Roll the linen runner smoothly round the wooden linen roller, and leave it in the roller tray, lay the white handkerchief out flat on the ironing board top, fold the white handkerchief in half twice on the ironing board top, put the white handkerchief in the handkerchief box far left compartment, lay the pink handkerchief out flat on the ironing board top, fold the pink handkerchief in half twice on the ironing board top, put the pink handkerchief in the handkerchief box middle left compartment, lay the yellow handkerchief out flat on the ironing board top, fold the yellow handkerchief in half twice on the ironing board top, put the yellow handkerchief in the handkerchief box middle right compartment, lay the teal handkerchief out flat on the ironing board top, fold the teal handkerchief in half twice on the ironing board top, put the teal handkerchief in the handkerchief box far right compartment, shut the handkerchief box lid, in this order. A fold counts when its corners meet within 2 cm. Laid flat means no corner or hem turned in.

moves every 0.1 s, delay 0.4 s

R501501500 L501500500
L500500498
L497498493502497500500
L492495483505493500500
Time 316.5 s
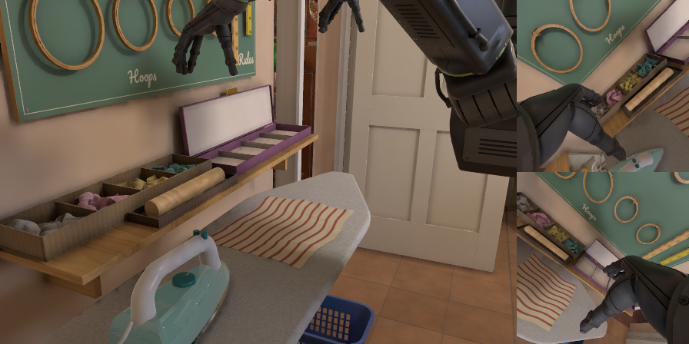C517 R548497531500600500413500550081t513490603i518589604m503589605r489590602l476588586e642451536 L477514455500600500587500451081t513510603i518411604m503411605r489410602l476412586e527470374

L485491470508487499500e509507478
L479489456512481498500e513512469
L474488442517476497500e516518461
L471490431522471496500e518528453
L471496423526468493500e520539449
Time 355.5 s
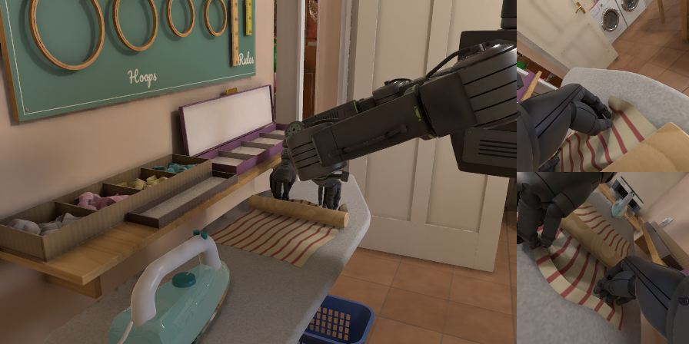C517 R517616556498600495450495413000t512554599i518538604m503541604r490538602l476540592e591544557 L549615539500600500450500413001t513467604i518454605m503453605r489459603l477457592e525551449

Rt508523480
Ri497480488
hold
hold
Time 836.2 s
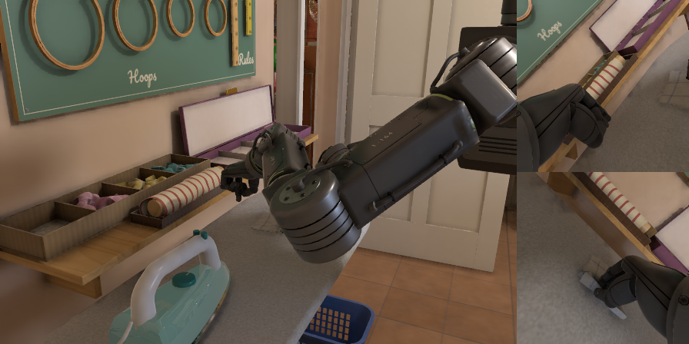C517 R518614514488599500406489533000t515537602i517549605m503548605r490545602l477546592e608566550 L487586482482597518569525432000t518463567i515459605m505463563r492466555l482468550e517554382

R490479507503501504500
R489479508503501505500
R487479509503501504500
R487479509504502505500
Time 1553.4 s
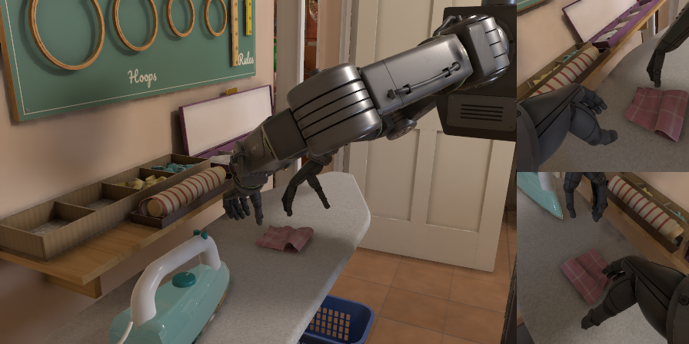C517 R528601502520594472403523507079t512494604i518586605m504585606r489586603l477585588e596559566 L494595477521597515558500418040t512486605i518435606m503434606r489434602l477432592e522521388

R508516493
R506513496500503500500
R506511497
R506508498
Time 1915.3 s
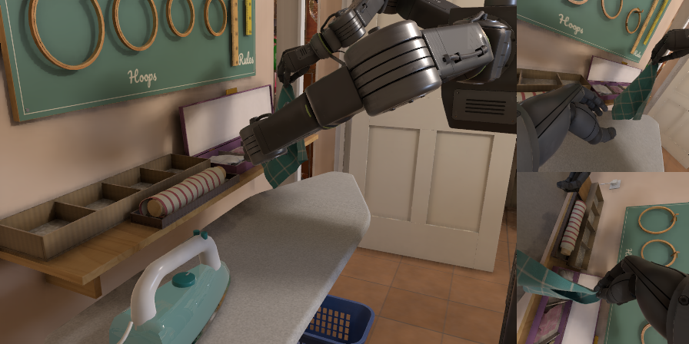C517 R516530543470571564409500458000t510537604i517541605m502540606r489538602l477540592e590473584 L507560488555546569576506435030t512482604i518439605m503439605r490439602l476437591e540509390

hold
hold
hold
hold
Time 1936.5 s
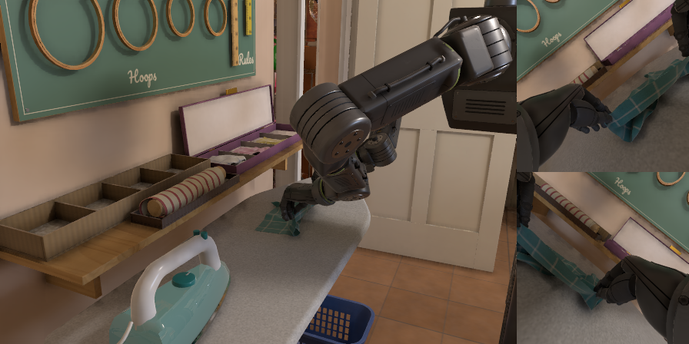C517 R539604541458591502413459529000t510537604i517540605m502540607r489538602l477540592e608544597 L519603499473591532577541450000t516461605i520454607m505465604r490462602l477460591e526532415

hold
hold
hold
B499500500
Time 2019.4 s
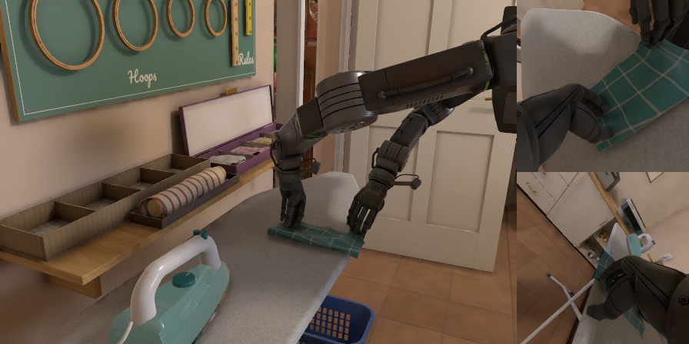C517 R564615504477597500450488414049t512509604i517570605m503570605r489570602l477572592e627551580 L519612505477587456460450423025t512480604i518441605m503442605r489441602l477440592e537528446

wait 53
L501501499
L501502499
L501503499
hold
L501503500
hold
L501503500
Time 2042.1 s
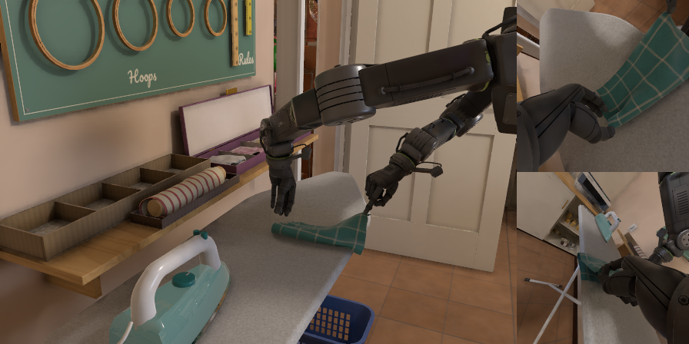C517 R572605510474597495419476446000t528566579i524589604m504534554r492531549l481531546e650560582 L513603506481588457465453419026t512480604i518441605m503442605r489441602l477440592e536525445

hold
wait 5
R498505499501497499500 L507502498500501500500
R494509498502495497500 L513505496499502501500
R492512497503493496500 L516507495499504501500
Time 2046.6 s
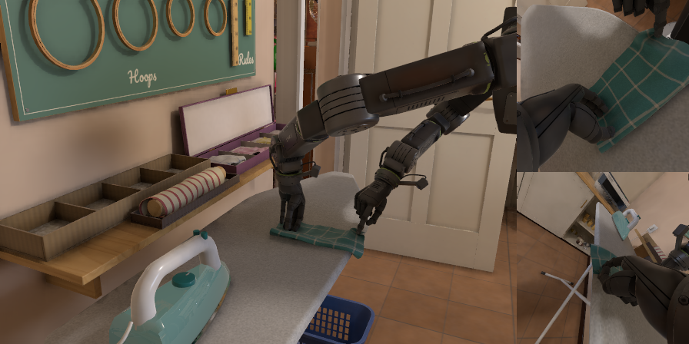C517 R567616509483598498426486434000t528566579i524592602m504534554r492531549l481531546e639558581 L518614505478587456462451422025t512480604i518442605m504442605r489441602l477440592e538530446

L491502497499498500500
L491501497
L492501497499498501500
L494502498i501498501
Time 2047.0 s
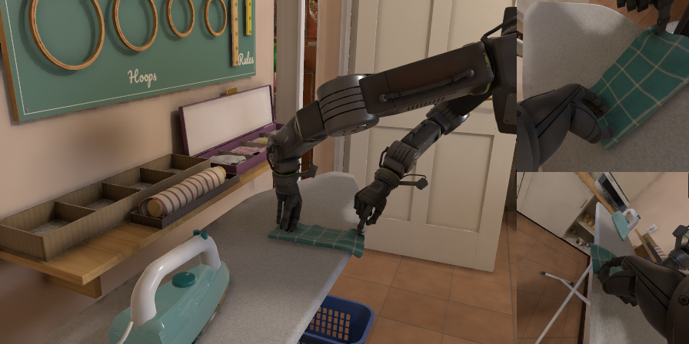C517 R567616509483598498426486434000t528566579i524592602m504534554r492531549l481531546e639558581 L516613505479587456463451421025t512480604i517442605m504441606r489441602l477440592e538530446

hold
hold
Lm499499500
hold
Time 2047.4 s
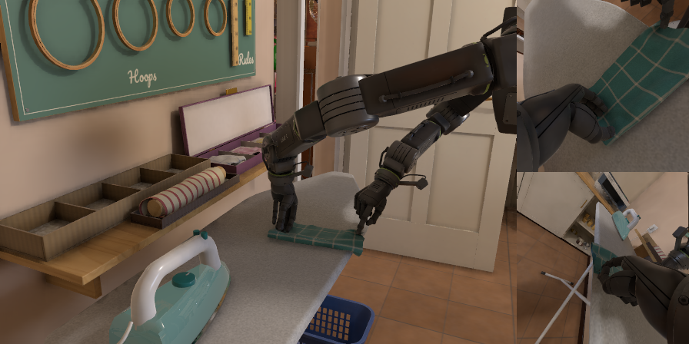C517 R567616509483598498426486434000t528566579i524592602m504534554r492531549l481531546e639559581 L513613504480587455465450421026t512480604i517441605m504441605r489441602l477440592e538530446

Li499498500m499500500
L500502498
Lm500500501
Li500498500
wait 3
Lm501500500
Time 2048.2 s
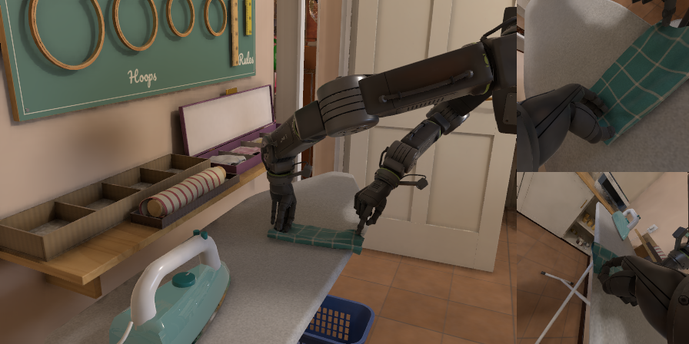C517 R567616509483598498426486434000t528566579i524592602m504534554r492531549l481531546e639559581 L513613504480587455465450421026t512480604i517441605m503441605r489441602l477440592e538530447

Li500499500
Li500499501
hold
Li500499501
hold
L501499499
L501496499
L500492499
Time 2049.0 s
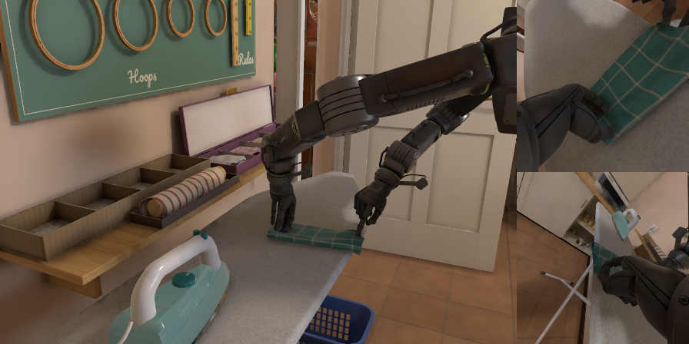C517 R567616509483598498426486434000t528566579i524592602m504534554r492531549l481531546e639558581 L513613504480587455465450421025t512480604i518442606m504442605r489441602l477440592e538530447

L500490499
L501489499502499499500t501499500i500504499m500501500r500503500l500503500
L507490497506497498500t501495499i500506498m500502499r500507500l500507500
L515491495510496497500t500497501i500503500m500503500r500502500l500502500
L526491491512494497500t500496499i500503499m500501499
L536492489514494497500t500501500i500499500m499500500r500499500l500499500
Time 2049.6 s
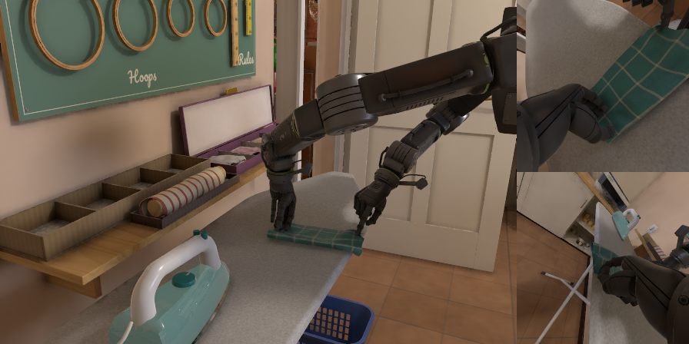C517 R566616509483598498426486434000t528566579i524592602m504534554r492531549l481531546e639559581 L513612504479587454466450421026t512480604i518440606m504442605r489441602l477440592e537529446

L544493487514494497500t500498500i500501500m499500500l500501500
L548494486515494496500t501493499i500503500m500502500r500503500l500503500e504496454
L547494486515493496500t500498500i500502500m500503500
L544496488513494496500t500497499m500501500
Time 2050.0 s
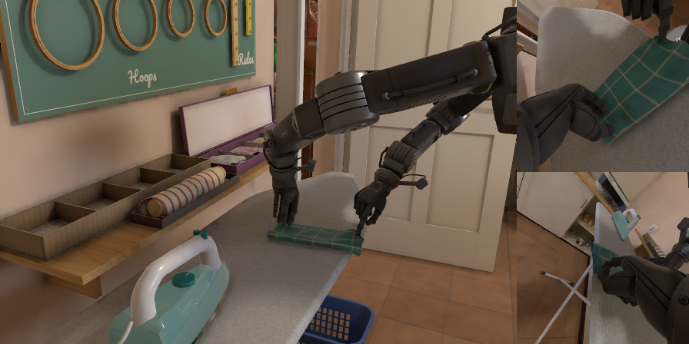C517 R566616509483598498426486434000t528566579i524592602m504534554r492531549l481531546e639558581 L516609503483590461467457416019t513476604i518445605m504444605r489445602l477443592e536527439

L540499490t499503501
L538503493t500499500m501500500
L536507495502499498500t501492498i500505499m500502499
L533510497t502483494i500509497m500505498
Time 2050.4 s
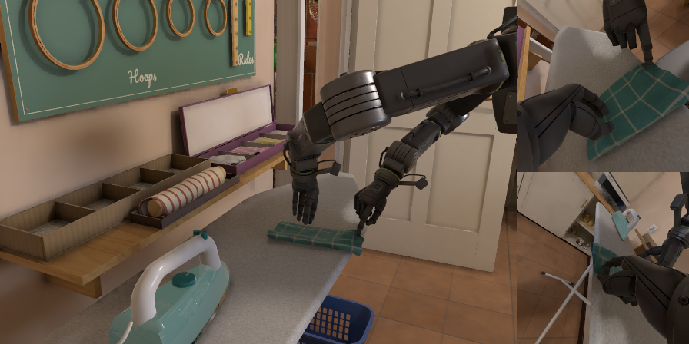C517 R566616509483598498426486434000t528566579i524592602m504534554r492531549l481531546e639558581 L529606499487596474472471408013t513472604i518447605m503445605r489447602l477445592e537526425

L527512497t499503501i500499501m500500501
L520512498m500500501
L512511499500500500500i500495502
L507511500t500505501
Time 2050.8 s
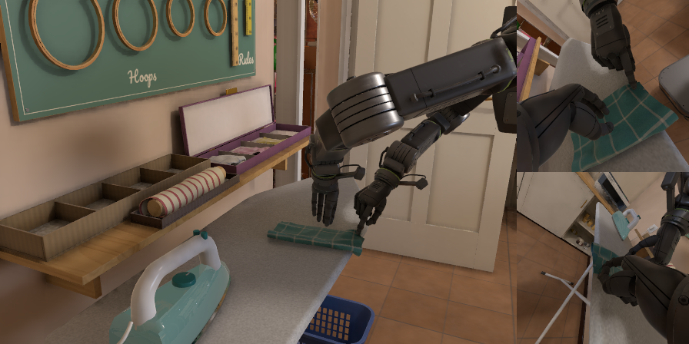C517 R567616509483598498426486434000t528566579i524592602m504534554r492531549l481531546e639558581 L542607497491598481475479406008t513469603i518449604m504446604r489447602l477445592e539528417

L503511500
L501511499
L501512499
L500511499
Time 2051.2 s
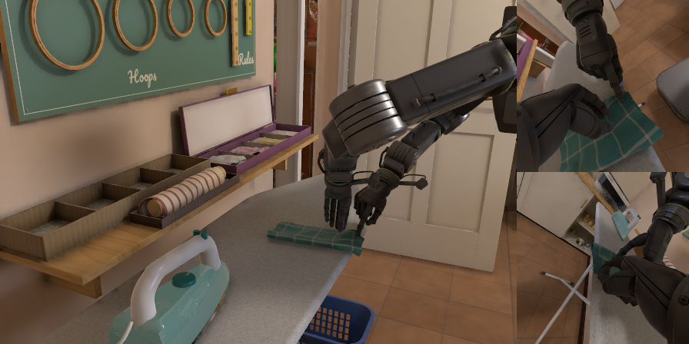C517 R567616509483598498426486434000t528566579i524592602m504534554r492531549l481531546e639558581 L548610496491598481475479405013t512472604i518448606m503447605r489447602l477445592e540530417

hold
hold
hold
hold
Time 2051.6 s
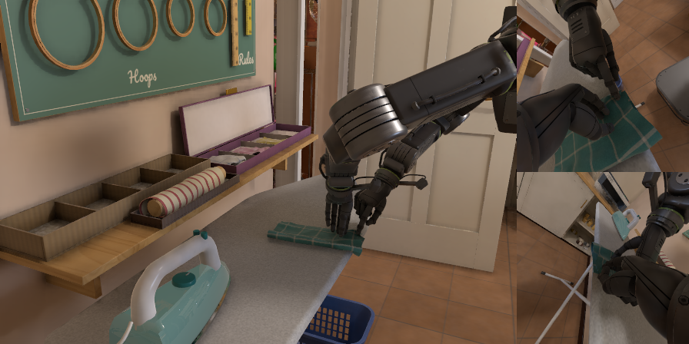C517 R566616509483598498426486434000t528566579i524592602m504534554r492531549l481531546e639558581 L548613496491598481475479405014t513474604i518447606m503447605r489447602l477445592e540531418

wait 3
L501502499
hold
L501503499
hold
Li500499500
hold
hold
Li500498500
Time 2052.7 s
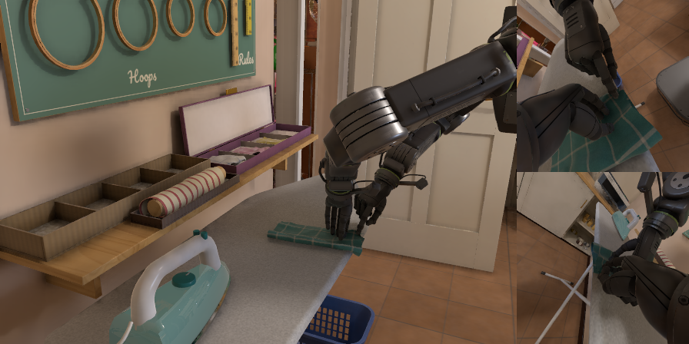C517 R567616509483598498426486434000t528566579i524592602m504534554r492531549l481531546e639558581 L548615496491598481475480405014t513474604i518448605m503447605r489447602l477445592e541532418

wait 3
Lt500497500r500503500l500503500
R502500500 L501503499t501491498i500502500m500502500r500504500l500504500
R503500500 Lt501486496i500505499m500503499
R504499500 Lm500504499r500503500l500503500
R505498499 Lt500496499i500502500
R505497499 Lt499512503i500495502m500497501r500496500l500496500
R505497499 L501502499t499512503i500494502
R505497499 L500503499i500493502
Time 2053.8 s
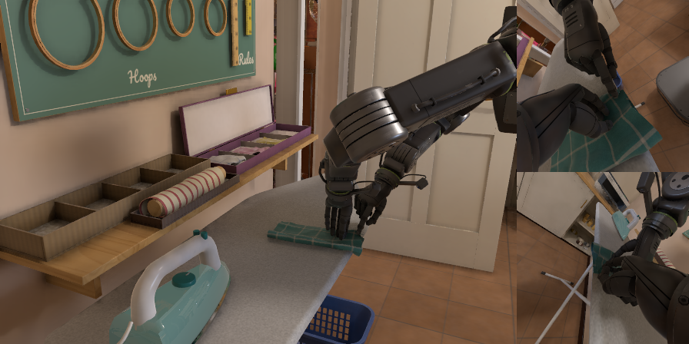C517 R567616510483598498426486434000t528566579i524592602m504534554r492531549l481531546e639558581 L548615496491598481475480405005t513467603i518450604m503449605r489451602l477449592e541533418

R505497499 Li500493502
R505497499 Li500492502
R505497499 L500503500m500498501
R505497499 Li500491502
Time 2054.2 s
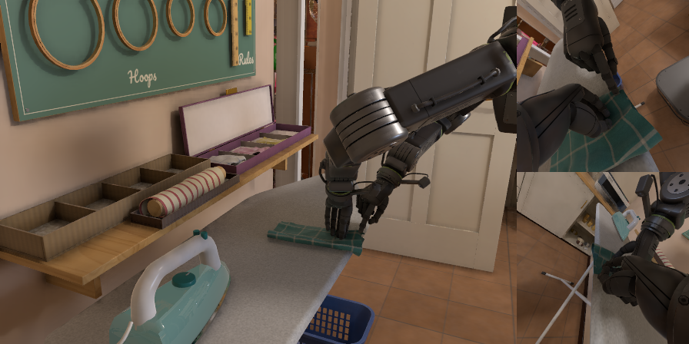C517 R568615509483598498426486434000t528566579i524592602m504534554r492531549l481531546e640558581 L548615496491598481475479405007t513470604i517451604m503449605r489449602l477447592e541533418

R505497499 L500502500i500490502m500497501
R505497500
R505497500 Li501490502
R505498500 L501503500i501490502
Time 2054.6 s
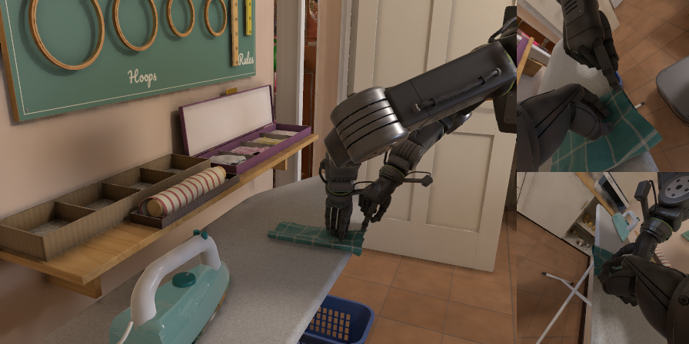C517 R569614509483598498426486434000t528566579i524593602m504534554r492531549l481531546e641558582 L548615496491598481475480405011t513474604i517451604m503449605r489447602l477446592e541533418

Ri501498500
L501503500i500490503
Ri502497501
R501501500500500500500
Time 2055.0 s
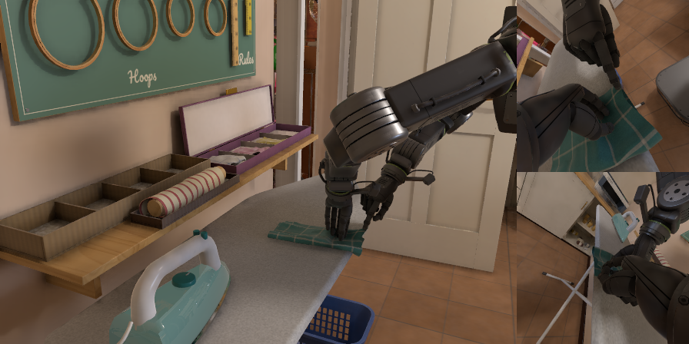C517 R571613509483598499426486434000t528566579i523594602m504534554r492531549l481531546e642558582 L548615496491598481475480405013t513474604i517449605m504447605r489447602l477446592e541532418

L500503499m500501500
Ri503496501
hold
R501500499
hold
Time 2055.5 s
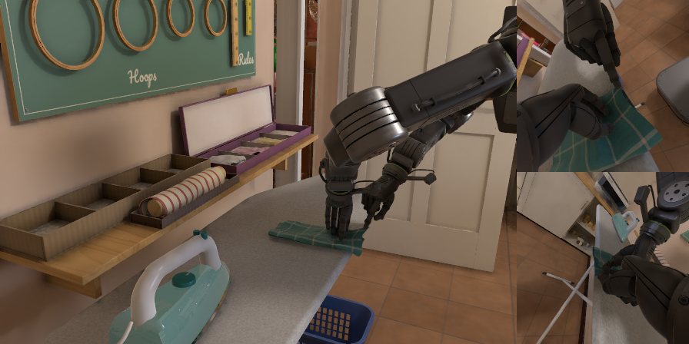C517 R571613509483599499426486435000t528566579i523594601m504534554r492531549l481531546e642558582 L548615496491598481475480405014t513474604i518448606m504446605r489447602l477446592e541532418

Li500490501
Ri501497501
hold
hold
L500504500
Ri501497501
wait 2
R502501499499500502500
R502502499497502505500 L500504500
R503503498495505508500
R504505497493507510500 Li499491502
R504506496492509511500
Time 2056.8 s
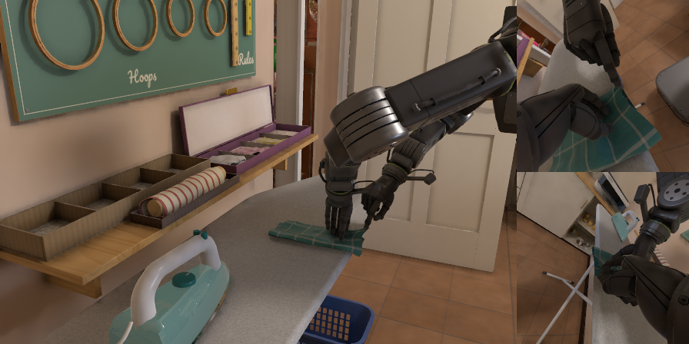C517 R571613509483599499425486435000t528566579i524592602m504534554r492531549l481531546e642558582 L548615496492598481475480405014t513474604i518447605m504447605r489447602l477446592e541532418

R503507496492509512500
R503507496492509512500 L500504500i500491502
R503507496492509512500i501499501
R503507496492509512500
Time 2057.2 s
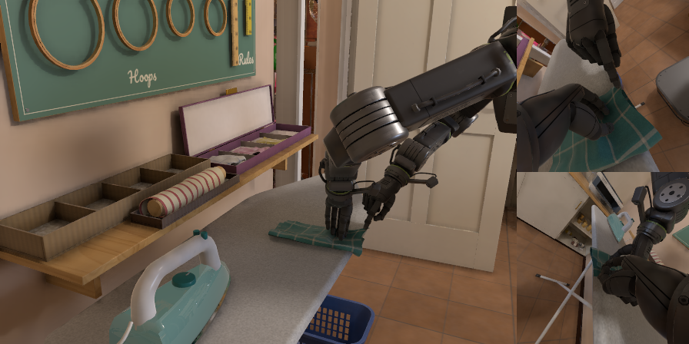C517 R571613509477597496424480439000t528566579i524592602m504534554r492531549l481531546e646561581 L548615496492598481475480405014t513474604i518447605m504447605r489447602l477446592e541532418

R503507496493509512500
R503507496493509512500i501500500
R503507495493510512500 L500505500
R503507495493510512500i500501499
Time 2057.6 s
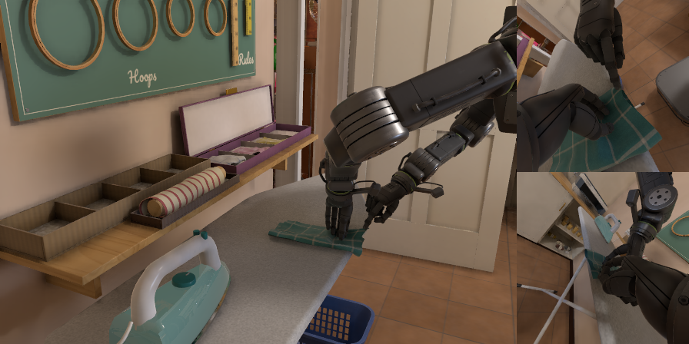C517 R571615507465593491421466448000t528566579i525591603m504534554r492531549l481531546e657568575 L548615496492598481475480405014t513474604i517447605m504447605r489447602l477446592e541532418

R502507495493510512500i500501499
R502508496493510512500i500502499
R502508497493510512500 L500504499
R503509497493510512500
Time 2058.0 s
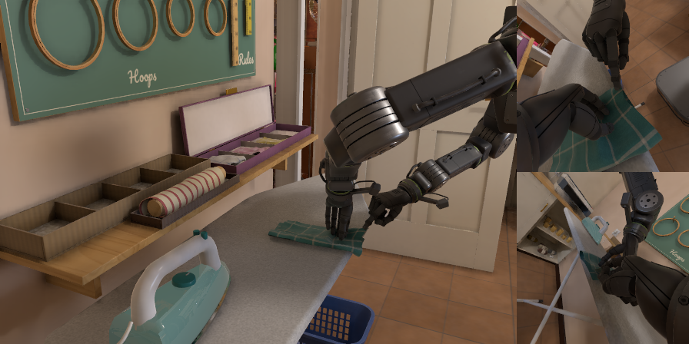C517 R571616506453588488422453459000t528566579i525591603m504534554r492531549l481531546e668574566 L548615496491598481475480405014t513474604i517448605m504447605r489447602l477446592e541532418

R504509497493510512500i500501500
R504510497493510512500 L500505500i501490502
R504509497493510511500
R504508497493509510500i499501499
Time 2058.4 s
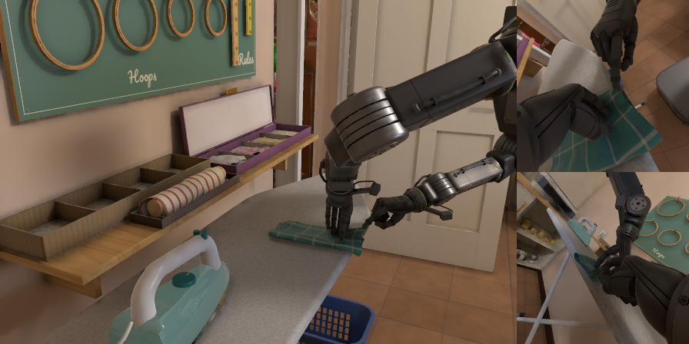C517 R571618504442580486425441471000t528566579i525592602m504534554r492531549l481531546e679579549 L549615496491598481475480405014t513474604i517448605m504447605r489447602l477446592e541532418

R503506498 Li501489502
R502504499497504504500
hold
Li500489502
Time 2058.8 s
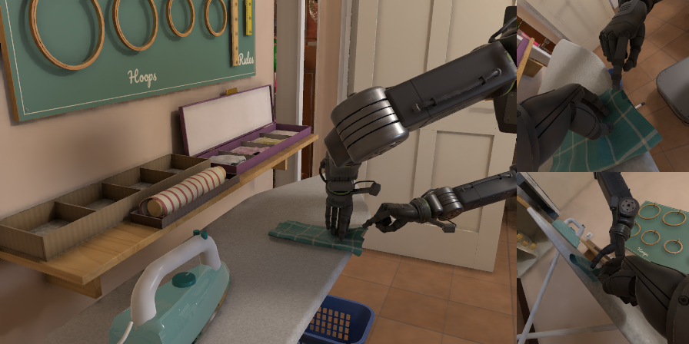C517 R571619503431571487431430483000t528566579i525592602m504534554r492531549l481531546e686580526 L548615496491598481475480405014t513474604i518448605m504447605r489447602l477446592e541532418

hold
R501500500500500501500
Ri501502499
hold
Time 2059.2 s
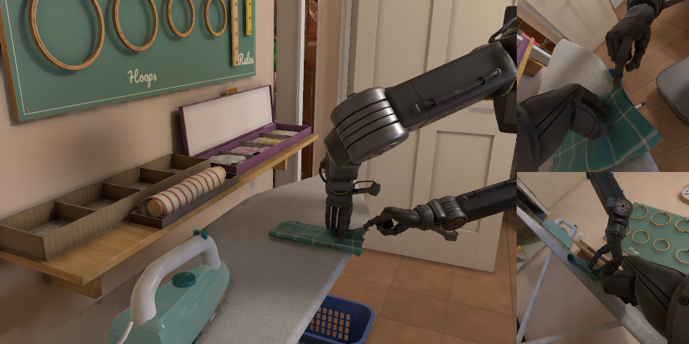C517 R571621503426567488434425490000t528566579i524592602m504534554r492531549l481531546e686579515 L548615496491598481475480405014t513474604i518448605m504447605r489447602l477446592e541532418

hold
Li500488502
R502500500i500501500
R504499500
hold
R504499500 Li501488502
R504499500
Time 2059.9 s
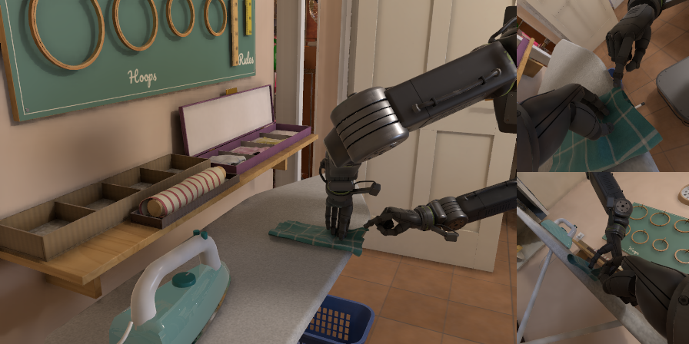C517 R571621503426566488434425490000t528566579i524593601m504534554r492531549l481531546e686579514 L549615496491598481475480405014t513474604i517448605m504447605r489447602l477446592e541532418

R505498501
R505498501 L500504499
R506498501 Li500488502
R506499500i501502499
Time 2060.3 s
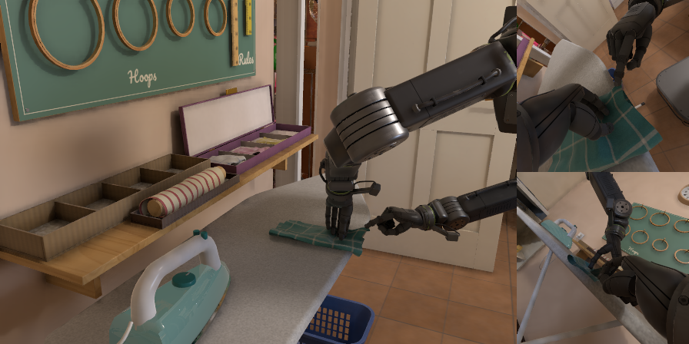C517 R572620503426567488434425490000t528566579i524592602m504534554r492531549l481531546e686578514 L549615496491598481475480405014t513474604i518448605m504447605r489447602l477446592e541532418

R506499500
R500501500500500500500 L499505500
R500501500500500501500 Li499491502
hold
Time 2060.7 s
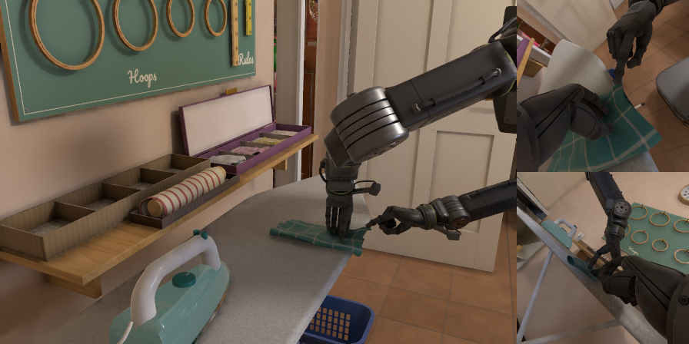C517 R573620503427567488434426490000t528566579i524592602m504534554r492531549l481531546e687578515 L549615496492598482475480405015t513474604i518446605m504447605r489447602l477446592e541532418

Ri501502499 Li499492502
hold
Li499492502
Ri501502499
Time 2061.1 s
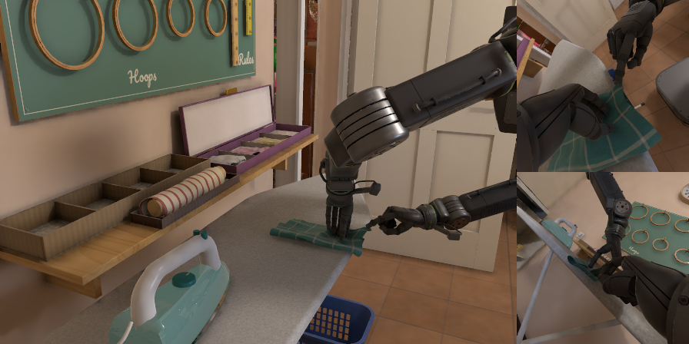C517 R573620503427567489434426490000t528566579i524592602m504534554r492531549l481531546e687578514 L549615496492598482475480405015t513474604i518446606m504447605r489447602l477446592e541532418

Li499493501
L498507499
R501500500 L498508499
hold
Li498493501
L498508499
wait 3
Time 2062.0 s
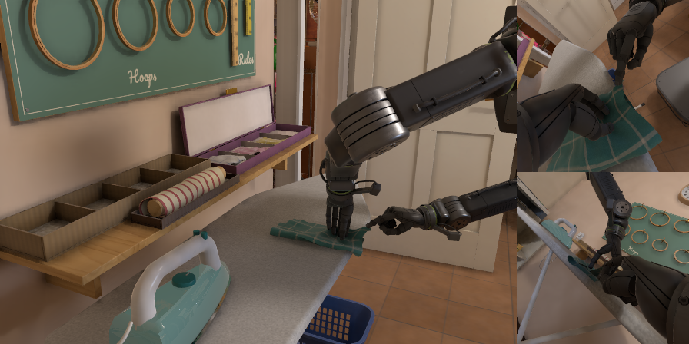C517 R573620503427567489434426490000t528566579i524592602m504534554r492531549l481531546e687578514 L549615496492598482474480405014t513474604i518447605m504447605r489447602l477446592e541532418

R500500500499499502500
R498500500499499505500 Li499492502
R497501499499499509500 L497508498i500492502
R496500499498500511500
R495500498498500512500
R495499499498500512500e487502493
R494499499498500513500i501503499e486503498
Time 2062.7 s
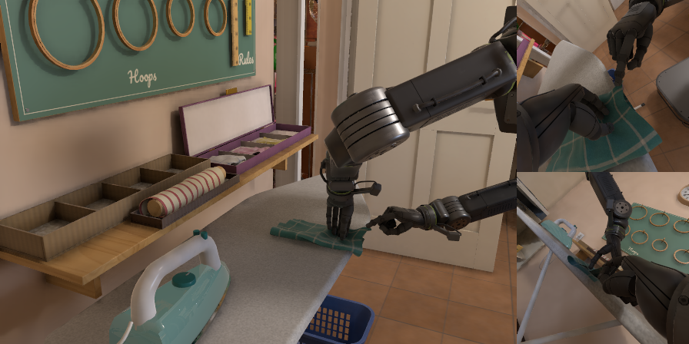C517 R573620503426566488435425490000t528566579i524592602m504534554r492531549l481531546e687578514 L549615497492598482474480405014t513474604i517447605m504447605r489447602l477446592e541533418

R494499500498500513500e485504501
R493500500498500513500i501505499e484505502
R493500500498500512500i501506498e483505504
R493500500498500512500e483505505
